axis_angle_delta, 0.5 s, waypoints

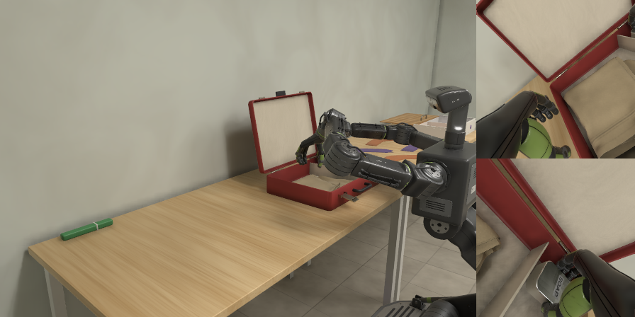R 645 -160 69, 1 -26 -96, 100 5 -1, 52, tips 15 15 125, 21 82 126, 5 82 125, -12 81 121, -28 88 110. L 476 230 184, 0 0 -100, -100 0 0, 56, tips 15 -11 124, 21 -82 125, 4 -82 125, -13 -83 121, -28 -85 109. Base. Camera -393 1522 628, 68 -68 -26, -71 -71 -2

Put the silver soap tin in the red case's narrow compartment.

right position: 0.0 0.0 -1.1; rotation: 0.54 0.36 0.76 0.1; gripper: 3.8; thumb: 0.0 2.6 -0.5; index: 0.0 -1.4 -0.1; middle: 0.0 -0.7 -0.1; ring: 0.0 -0.4 -0.1; little: 0.0 0.1 0.0
left gripper: 5.6; thumb: 0.0 0.1 0.0; index: 0.0 0.0 0.0; middle: 0.0 0.0 0.0; little: 0.0 0.0 0.0
base: 0.0 0.0 0.0
